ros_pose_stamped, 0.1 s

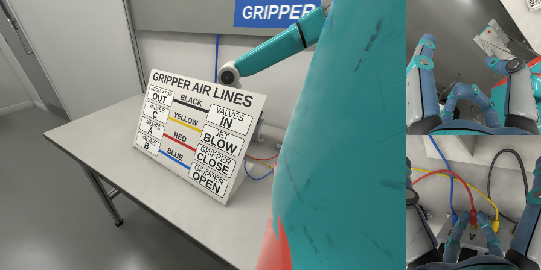R 292 -571 64, -20 -6 -98, 71 -70 -10, 96, tips 0 -95 109, 95 0 109, 0 14 125, -14 0 125. L 416 46 599, 0 0 -100, 0 -100 0, 50, tips 0 32 123, 73 0 123, 0 -32 123, 17 0 79. Base. Head -57 35. Camera 124 -74 414, 44 -69 -58, -84 -54 0
right_pose: {position: {x: 0.2923, y: -0.5711, z: 0.0637}, orientation: {x: -0.915, y: -0.390, z: 0.104, w: 0.012}}
right_gripper: {position: 0.0956}
right_thumb: {thumb_x: 0.0000, thumb_y: -0.0947, thumb_z: 0.1087}
right_index: {index_x: 0.0950, index_y: 0.0000, index_z: 0.1091}
right_middle: {middle_x: 0.0000, middle_y: 0.0143, middle_z: 0.1247}
right_ring: {ring_x: -0.0142, ring_y: 0.0000, ring_z: 0.1246}
left_pose: {position: {x: 0.4162, y: 0.0461, z: 0.5985}, orientation: {x: -1.000, y: 0.001, z: 0.001, w: 0.000}}
left_gripper: {position: 0.0499}
left_thumb: {thumb_x: 0.0000, thumb_y: 0.0316, thumb_z: 0.1231}
left_index: {index_x: 0.0728, index_y: 0.0000, index_z: 0.1231}
left_middle: {middle_x: 0.0000, middle_y: -0.0316, middle_z: 0.1233}
left_ring: {ring_x: 0.0171, ring_y: 0.0000, ring_z: 0.0794}
base: {forward: 0.0000, left: 0.0000, turn_left: 0.000}
head: {pan: -0.999, tilt: 0.618}

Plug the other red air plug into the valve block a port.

right_pose: {position: {x: 0.2922, y: -0.5715, z: 0.0610}, orientation: {x: -0.915, y: -0.391, z: 0.103, w: 0.010}}
right_gripper: {position: 0.0810}
right_thumb: {thumb_x: 0.0000, thumb_y: -0.0955, thumb_z: 0.1081}
right_index: {index_x: 0.0950, index_y: 0.0000, index_z: 0.1097}
right_middle: {middle_x: 0.0000, middle_y: 0.0023, middle_z: 0.1191}
right_ring: {ring_x: -0.0020, ring_y: 0.0000, ring_z: 0.1189}
left_pose: {position: {x: 0.4161, y: 0.0461, z: 0.5985}, orientation: {x: -1.000, y: 0.001, z: 0.001, w: 0.000}}
left_gripper: {position: 0.0494}
left_thumb: {thumb_x: 0.0000, thumb_y: 0.0318, thumb_z: 0.1230}
left_middle: {middle_x: 0.0000, middle_y: -0.0313, middle_z: 0.1233}
left_ring: {ring_x: 0.0170, ring_y: 0.0000, ring_z: 0.0794}
base: {forward: 0.0002, left: 0.0000, turn_left: 0.000}
